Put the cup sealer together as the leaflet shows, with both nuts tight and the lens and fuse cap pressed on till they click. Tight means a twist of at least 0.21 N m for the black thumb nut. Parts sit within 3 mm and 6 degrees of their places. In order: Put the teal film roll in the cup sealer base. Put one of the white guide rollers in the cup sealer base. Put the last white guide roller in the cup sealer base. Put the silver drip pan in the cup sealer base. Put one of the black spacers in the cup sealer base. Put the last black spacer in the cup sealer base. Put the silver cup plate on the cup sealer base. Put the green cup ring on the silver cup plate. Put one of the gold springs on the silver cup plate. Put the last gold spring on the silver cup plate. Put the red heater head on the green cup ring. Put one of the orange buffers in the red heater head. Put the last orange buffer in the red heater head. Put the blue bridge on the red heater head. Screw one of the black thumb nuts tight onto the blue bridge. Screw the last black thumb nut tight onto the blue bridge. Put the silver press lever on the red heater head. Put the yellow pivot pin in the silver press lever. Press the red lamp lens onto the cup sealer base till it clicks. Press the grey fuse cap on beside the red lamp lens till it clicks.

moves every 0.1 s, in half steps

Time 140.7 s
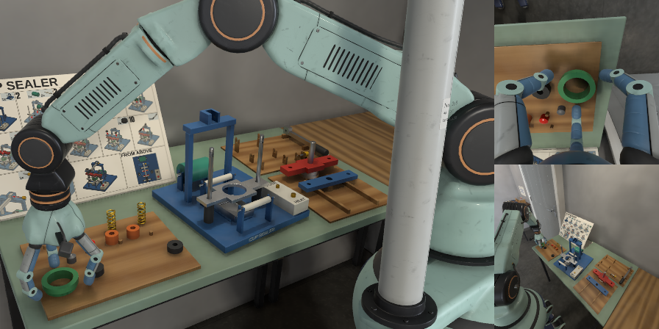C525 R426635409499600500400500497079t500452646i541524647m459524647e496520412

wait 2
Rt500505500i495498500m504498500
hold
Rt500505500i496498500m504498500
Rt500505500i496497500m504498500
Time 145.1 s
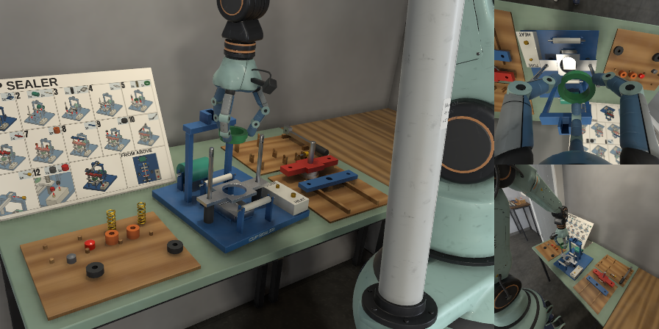C525 R498586471499600500402499480054t500465646i530517646m469518646e554470431

R512572535
R502572519
R500564509
R501560503
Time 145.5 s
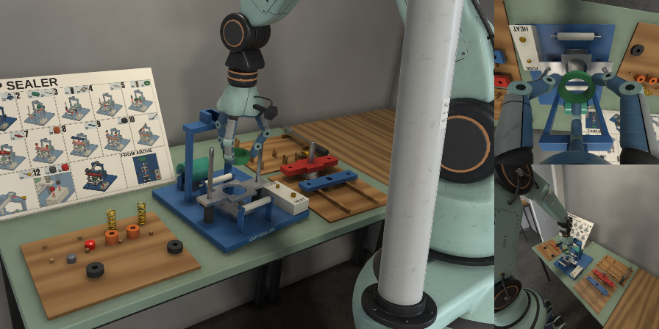C525 R499601476500600500402500480054t500465646i530517646m469518646e547476439

R503558499
R501552498
R500546500
R500536500i486493496m514491495
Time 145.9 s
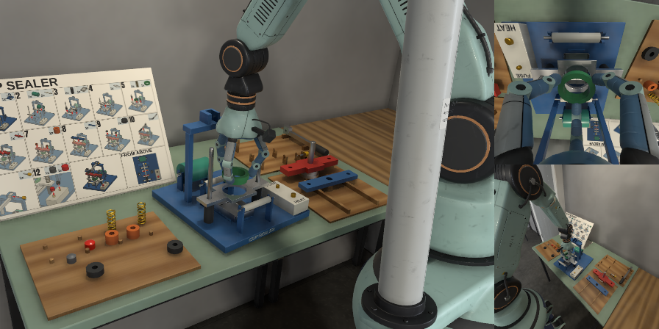C525 R500613476500600500402500480054t500465646i530517646m469518646e541481444

R500526500
hold
hold
R500500500
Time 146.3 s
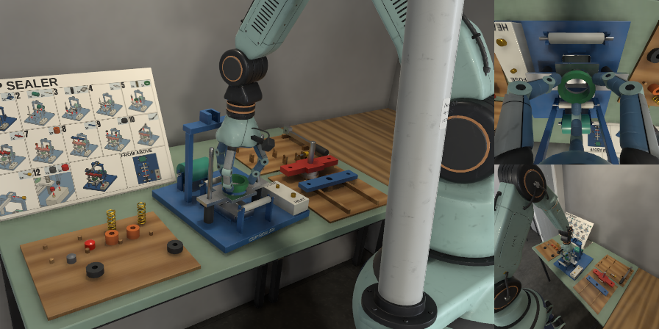C525 R500616476500600500402500480054t500465646i530517646m469517646e539482445

hold
hold
R500502500
R499504502
R499506502
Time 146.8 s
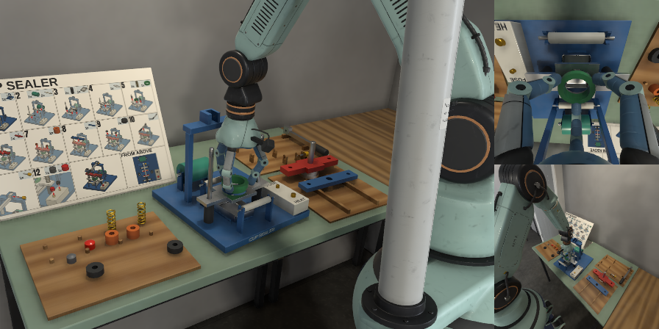C525 R500617476500600500402500480054t500465646i530517646m469517646e539483445

R498508499
R499510497
R500510500
R500506500
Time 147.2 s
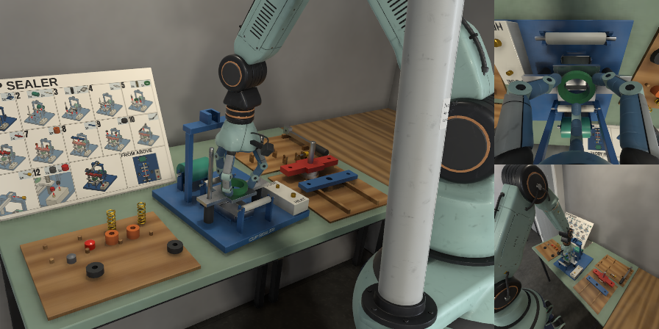C525 R499619476500600500402500480054t500465646i530517646m469517646e538484446

R500502500
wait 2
R500500500t500506498i493497498m507496498
Rt500501500i499500500m501500500
Rt500498500i502501500m498501500
Rt500496500i504502500m497502500
Rt500493500i506503500m494503500
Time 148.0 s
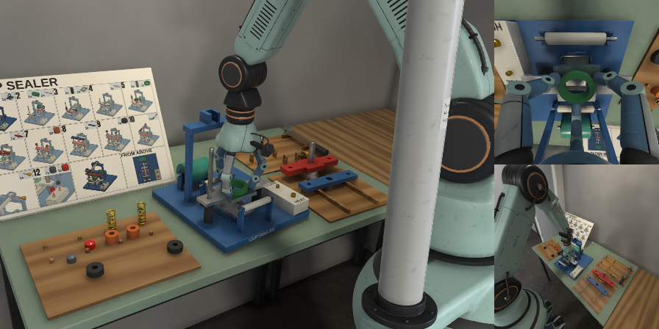C525 R499619476500600500402500480059t500463647i532519647m467519647e538484446

Rt500493500i506503500m495503500
Rt500496500i504502500m497502500
Ri501501500
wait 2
R500498500
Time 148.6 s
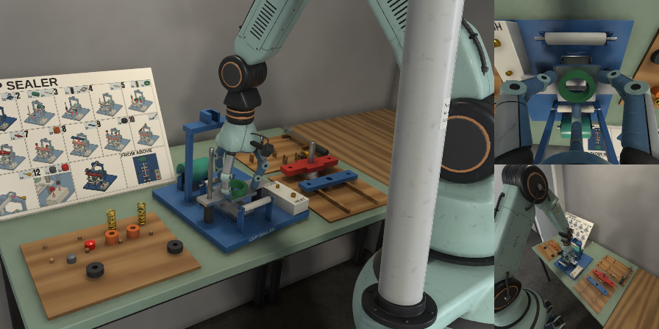C525 R499619476500600500402500480070t500457647i537521646m463521647e538484446

R500490500
R500480500
R500470500
R500466500
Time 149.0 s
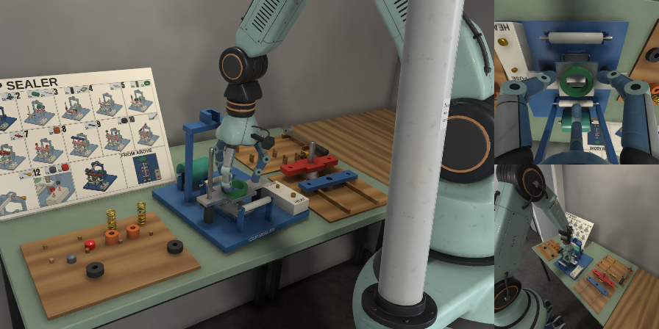C525 R499614476500600500402500480070t500457647i537522646m463521647e540482444

R499466502
R502472501
R501478503
R502488501
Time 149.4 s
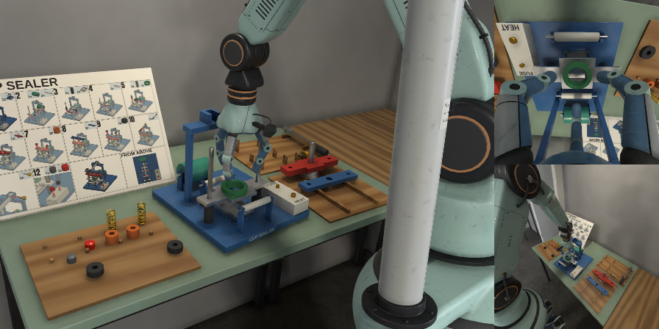C525 R500608476500600500402500480070t500457647i537522646m463521647e543479442

R500494500
hold
hold
hold
R500484500t500512500i490494500m510494500
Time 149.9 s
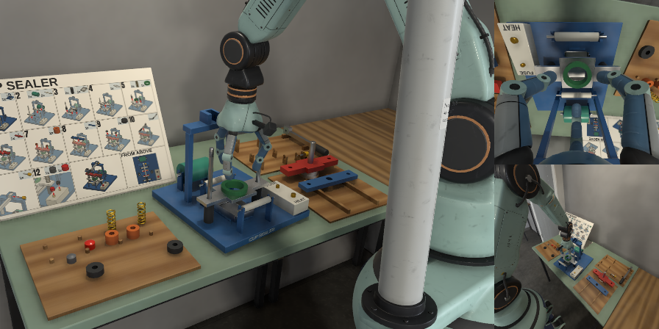C525 R500608476500600500402500480070t500457647i537522646m463521647e544478442

R501462498
R504440497t500512500i490494500m511494500
R502424496t500511500i490494500m510494500
R491420491t500503499i496498499m504498499
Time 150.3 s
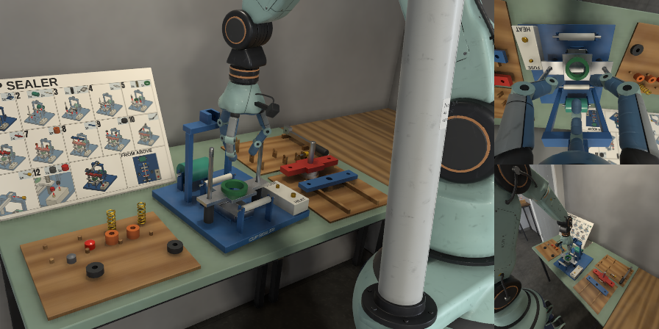C525 R500596476500600501402500480043t500471647i526515647m474515647e550473436

R474424485t500504500i497498500m503498500
R447448476t500503499i497498499m503498499
R425474467t500507498i492495497m508496497
R413494464t500501500i498499500m502499500
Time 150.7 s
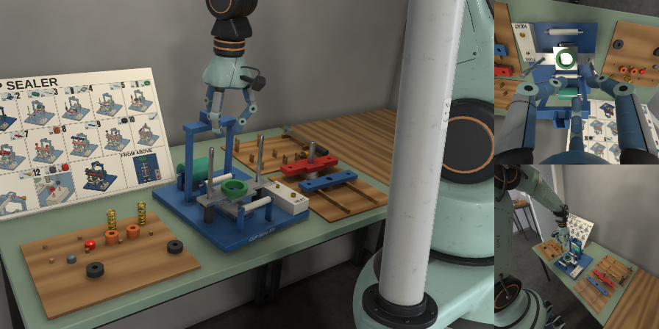C525 R490584470500600501402500480032t500477646i521512646m479512646e550472432

R411500463t500504499i495497498m505497498
R413506464t500499501i501501501m499500501
R412510466t500504499i495497498m506497498
R414518467t500497501i503502502m497502502
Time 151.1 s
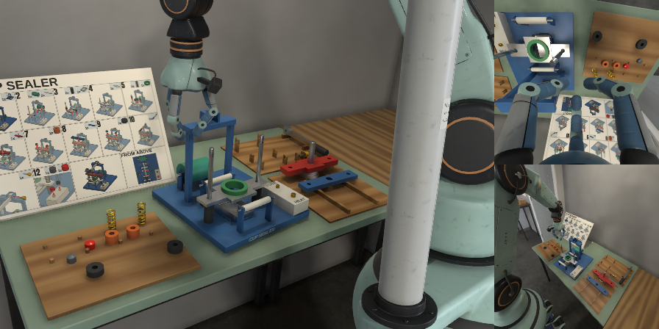C525 R471585463501600501402501480026t500478645i518510645m482510645e538477432

R413526468
R416536472
R418546477t500499501m498501501
R424554483
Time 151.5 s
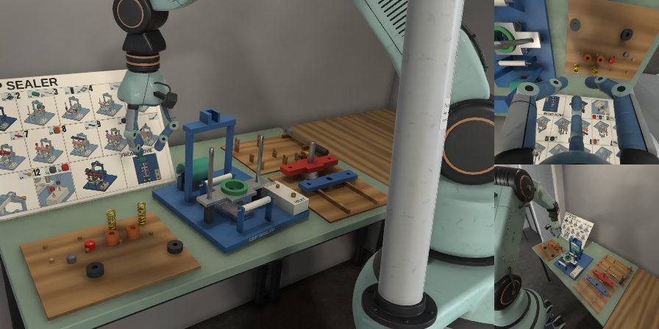C525 R452592457501600500402501480032t500476646i521512646m479512647e524487433

R434562485
R445572489
R453578492
R466576497
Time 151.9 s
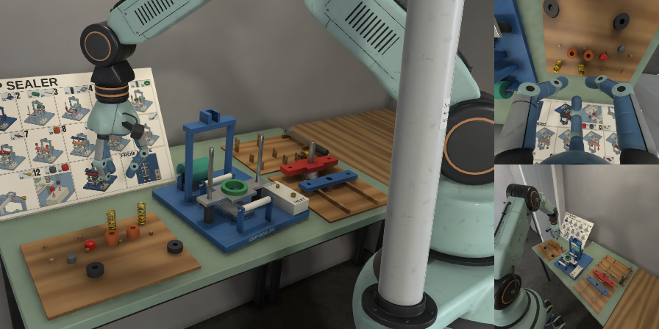C525 R440607454501600500402501480032t500476647i521512647m479512647e512501433

R480570499
R493556501
R497540501
R499522502
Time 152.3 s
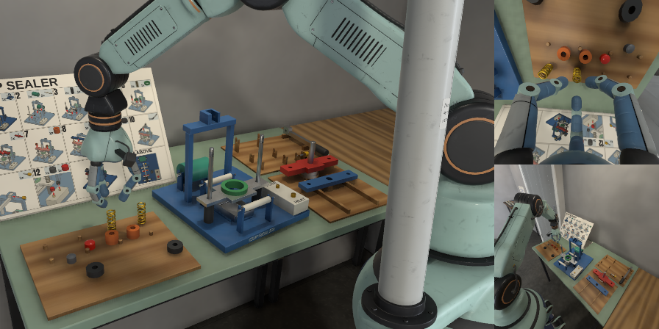C525 R437619454500600500402500480032t500476647i521512647m479512647e507509434

hold
hold
hold
R502506501
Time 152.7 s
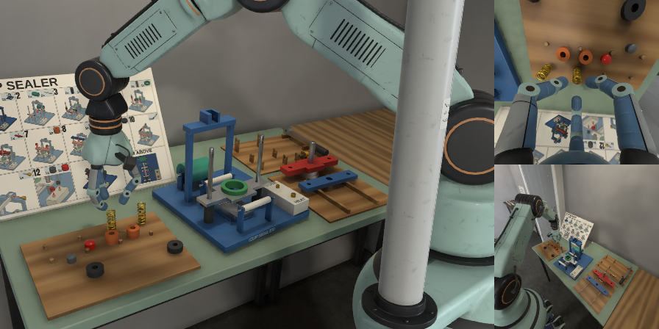C525 R437621454500600500402500480032t500476647i521512647m479512647e506509434

R502514501
R500522500
R498526499
R499526497
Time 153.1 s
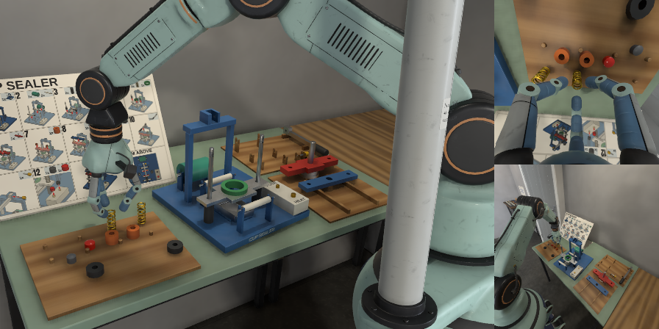C525 R437625454500600500402500480032t500476647i521512647m479512647e505512435

R499524497
R498518499
R500514500
R500508500
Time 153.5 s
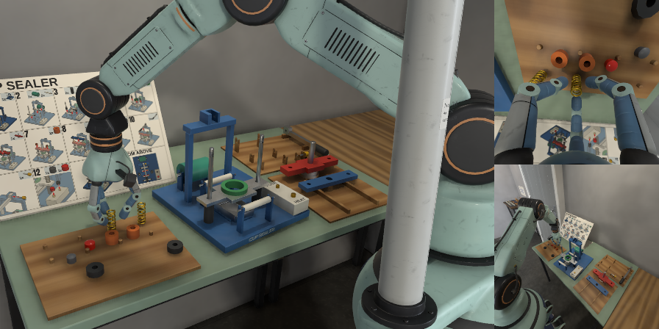C525 R437629454500600500402500480032t500476647i521512647m479512647e504514435

hold
hold
Rt500506500i496498500m505497500
hold
Rt500506500i496497500
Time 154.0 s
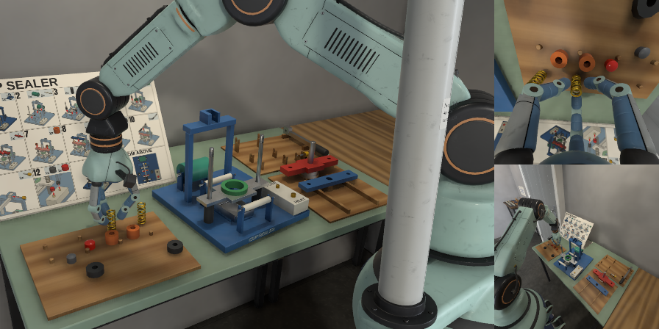C525 R437629454500600500402500480025t500480647i519511647m482510647e504514435

Rt500506500i496497500m505497500
Rt500506500i496497500m505497500
Rt500506500i495498500m505497500
Ri495498500
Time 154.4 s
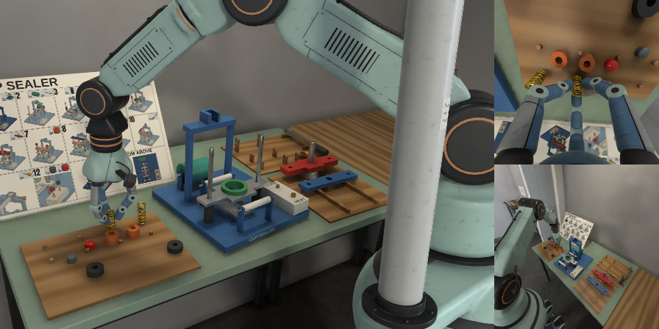C525 R437629454500600500402500480015t500486648i515508647m486508648e504514435

Rt500503498i496498498m505498497
Rt500506496i493495495m509495494
Rt500509494i489493492m513493492
Ri489494494m511493494
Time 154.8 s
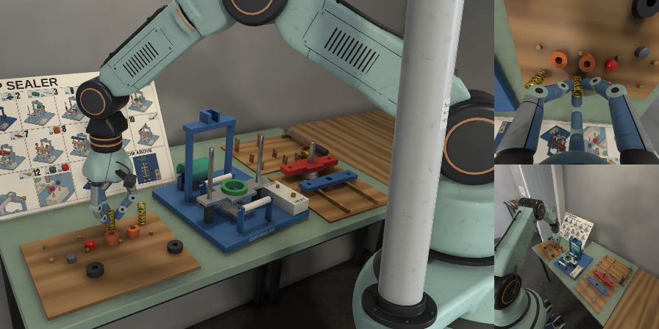C525 R437629454500600500402500480013t500487646i514507646m488508646e504514435

Rt500509496
hold
hold
R500494500
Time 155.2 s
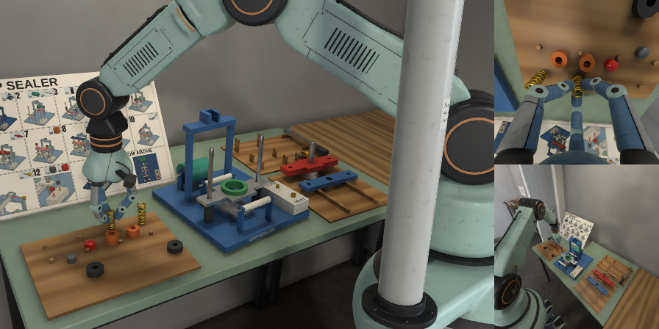C525 R437629454500600500402500480013t500487646i514508646m487507646e504514435

R500490500
R500484500
R500476500
R501460498
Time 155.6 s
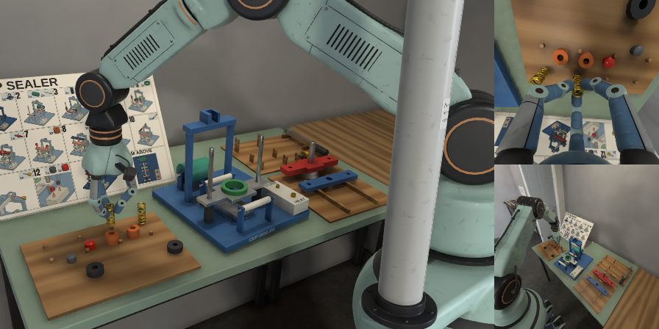C525 R437625454500600500402500480013t500487646i514508646m487508646e505512435

R501444498
R503428499
R508418502
R522414506
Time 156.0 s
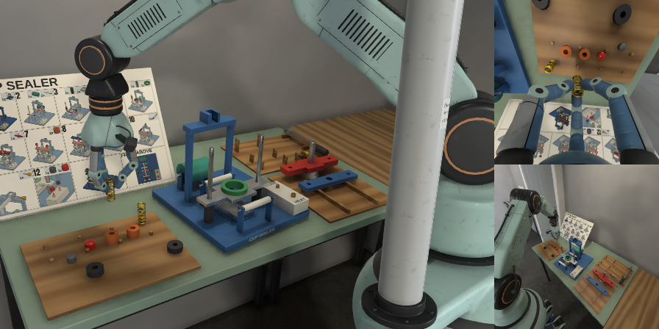C525 R438609454500600500402500480013t500487646i514508646m487508646e510504433

R536418509
R554422513
R565428517
R570428517
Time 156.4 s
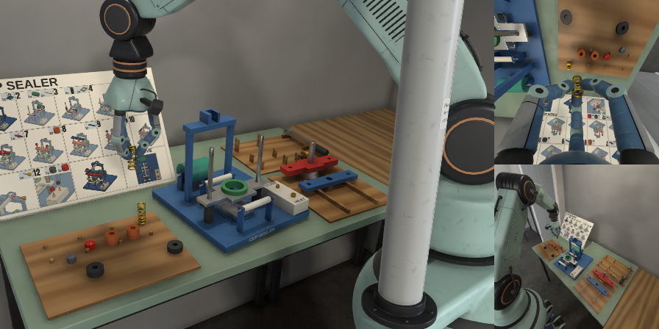C525 R450592457499600500402499480013t500487646i514508646m487507646e522490433

R569430514
R572432513
R572436513
R573446516
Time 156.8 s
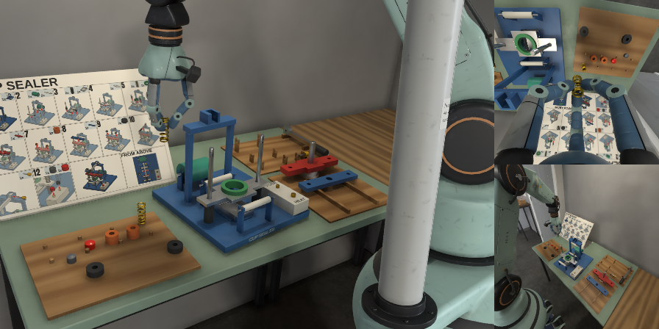C525 R466577460499600500402499480013t500487646i514508646m488507646e537478431

R573460518
R573476518
R573492518
R565510517
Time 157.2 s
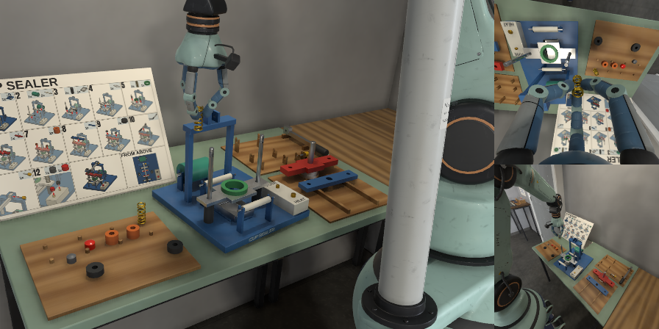C525 R481574464499600500402499480013t500487646i514508646m488507646e549471429

R551524514
R530528508
R510526503
R502520501
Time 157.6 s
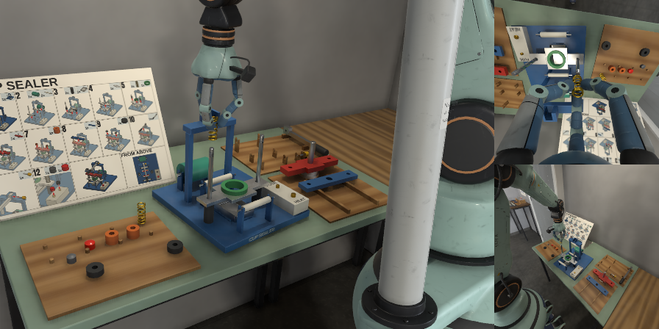C525 R487579465500600500402500480013t500487646i514508646m488507646e552470429

R500514500
hold
hold
hold
R501502498
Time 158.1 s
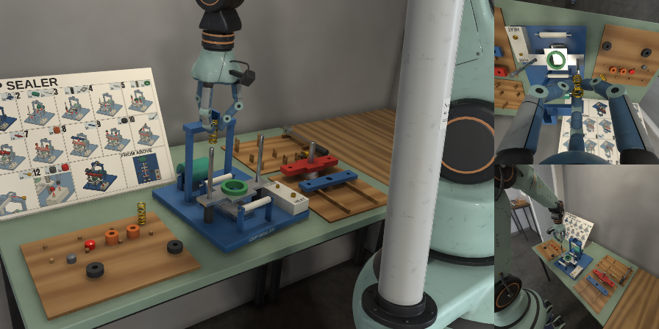C525 R487580465500600500402500480013t500487646i514508646m488507646e551471429

hold
R499504497
R499506497
R499506497
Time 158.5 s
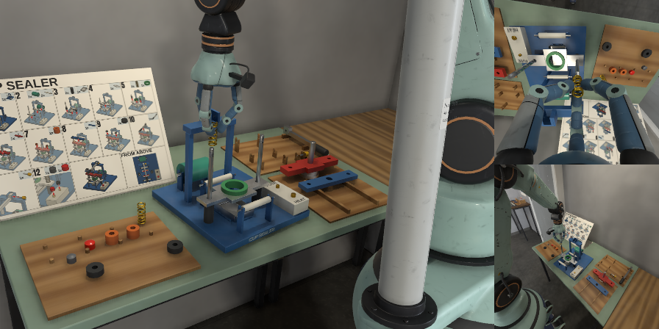C525 R487582464500600500402500480013t500487646i514508646m488507646e551471430

R501504498
R501502498
R498502499
hold
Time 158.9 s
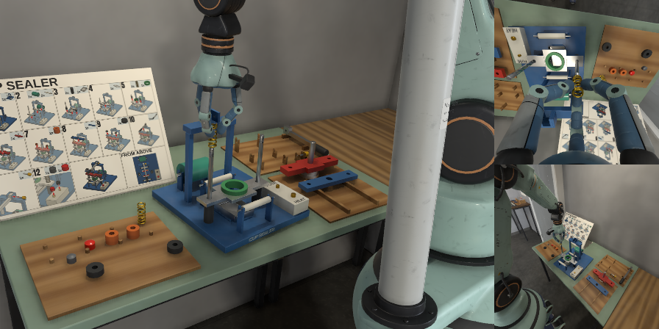C525 R487582464500600500402500480013t500487646i514508646m488507646e550471430

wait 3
R502502501
R502508501
R500510500
R500512500
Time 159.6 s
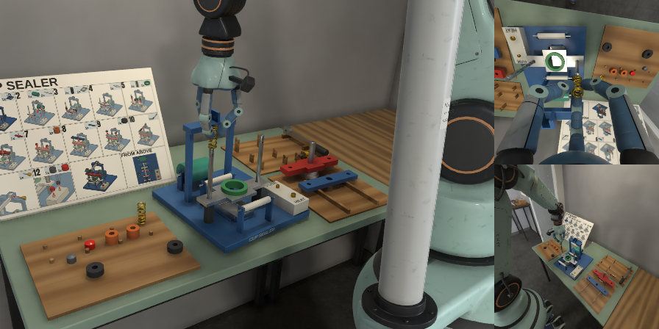C525 R487583464500600500402500480013t500487646i514508646m488507646e550471430

R499518502
R499524502i489493494m509493495
R497526501
R500518500m509496496
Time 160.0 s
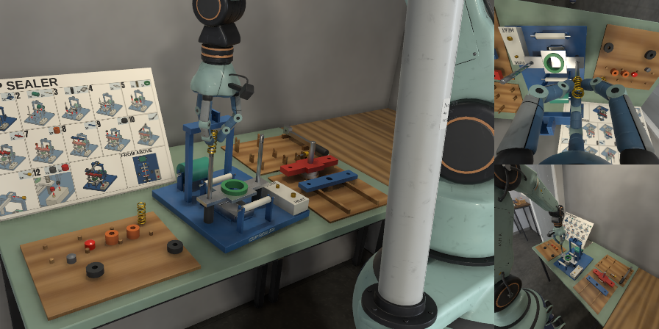C525 R487587464500600500402500480012t500487646i514508646m488506646e548472431

R501512498
R503508499
R501506498
R501506498
